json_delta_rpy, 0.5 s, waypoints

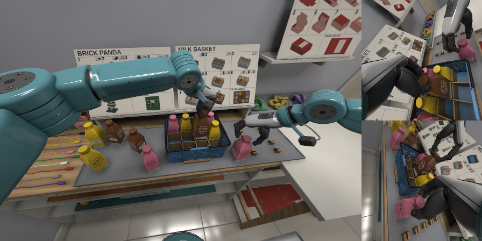R 408 -317 142, 0 0 -100, 74 67 0, 46, tips 15 16 125, 21 77 125, 4 77 125. L 509 -166 210, 6 1 -100, -58 81 -3, 22, tips 16 -27 124, 21 -65 126, 4 -63 125. Camera 169 -15 516, 71 -13 -69, -18 -98 0

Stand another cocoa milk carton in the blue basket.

{"right": {"position": {"x": -0.1, "y": 0.0, "z": 0.4}, "thumb": {"thumb_x": 0.2, "thumb_y": 0.4, "thumb_z": 0.0}, "index": {"index_x": 0.9, "index_y": -0.8, "index_z": 0.0}, "middle": {"middle_x": 0.0, "middle_y": 0.2, "middle_z": 0.9}}, "left": {"position": {"x": 0.7, "y": -1.5, "z": -6.0}, "grip": 0.08, "thumb": {"thumb_x": 3.5, "thumb_y": -28.1, "thumb_z": -10.5}, "index": {"index_x": -1.0, "index_y": 20.9, "index_z": -8.0}, "middle": {"middle_x": 1.1, "middle_y": 8.1, "middle_z": -3.5}}}
